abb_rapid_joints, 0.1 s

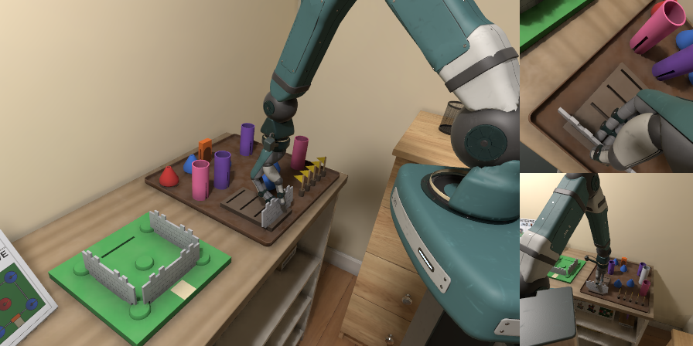R joints 46 41 120 19 -13, 322 -260 60, -50 33 -80, 67 -44 -60, 6, tips 15 36 125, 21 58 126, 4 57 126. Torso joints 741. Base. Camera 402 454 557, -4 -86 -51, -100 -1 9
MoveAbsJ [46.0,40.9,119.5,19.5,-12.5], vmax, fine, tool0;
g_MoveTo 6.5;
Set_thumb [15.1,36.0,124.8];
Set_index [20.9,57.7,125.6];
Set_middle [3.9,57.2,125.9];
Set_torso [741.1];
Set_base [0.0,0.0,0.0];

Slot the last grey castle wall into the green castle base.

MoveAbsJ [45.9,40.9,119.3,19.7,-12.5], vmax, fine, tool0;
g_MoveTo 0.0;
Set_thumb [15.1,37.3,124.0];
Set_index [20.9,53.8,125.3];
Set_middle [3.9,55.6,125.4];
